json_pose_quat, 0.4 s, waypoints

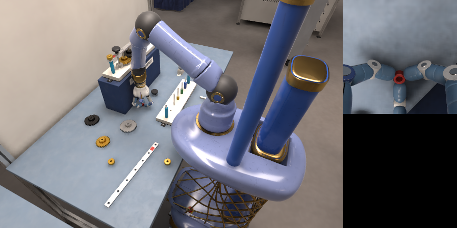R 499 -101 1, 0 0 -100, 100 5 0, 14, tips 0 -16 132, 12 7 133, -14 8 133. Base. Camera -44 604 822, 32 -62 -71, -89 -45 0
{"arm": {"position": [0.499, -0.101, 0.001], "rotation": [0.001, -0.691, -0.723, 0.000], "gripper": 0.014, "thumb": [0.000, -0.016, 0.132], "index": [0.012, 0.007, 0.133], "middle": [-0.014, 0.008, 0.133]}, "base": [0.000, 0.000, 0.000]}

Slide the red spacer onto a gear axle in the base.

{"arm": {"gripper": 0.000, "thumb": [0.000, -0.011, 0.130], "index": [0.005, 0.003, 0.128], "middle": [-0.007, 0.003, 0.128]}}
